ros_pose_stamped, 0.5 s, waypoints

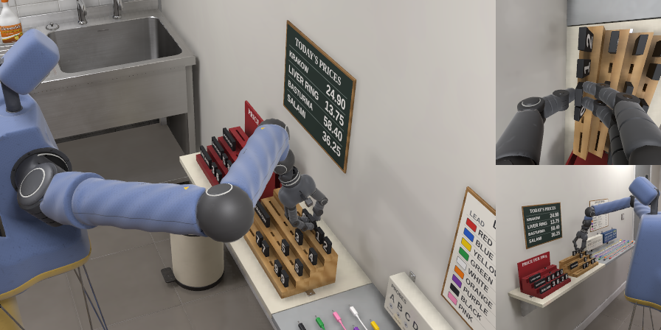R 771 -396 164, 42 -4 -91, -91 7 -42, 8, tips 0 -14 176, 15 16 178, -15 16 178. Base. Camera -111 -1680 1449, 38 72 -58, 89 -46 1
pose: {position: {x: 0.7714, y: -0.3958, z: 0.1639}, orientation: {x: -0.662, y: 0.718, z: -0.158, w: 0.144}}
gripper: {position: 0.0077}
thumb: {thumb_x: 0.0000, thumb_y: -0.0141, thumb_z: 0.1756}
index: {index_x: 0.0152, index_y: 0.0162, index_z: 0.1776}
middle: {middle_x: -0.0152, middle_y: 0.0161, middle_z: 0.1776}
base: {forward: 0.0000, left: 0.0000, turn_left: 0.000}

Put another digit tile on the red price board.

pose: {position: {x: 0.7681, y: -0.3427, z: 0.2298}, orientation: {x: -0.663, y: 0.718, z: -0.157, w: 0.144}}
gripper: {position: 0.0000}
thumb: {thumb_x: 0.0000, thumb_y: -0.0023, thumb_z: 0.1702}
index: {index_x: 0.0152, index_y: 0.0048, index_z: 0.1732}
middle: {middle_x: -0.0152, middle_y: 0.0043, middle_z: 0.1732}
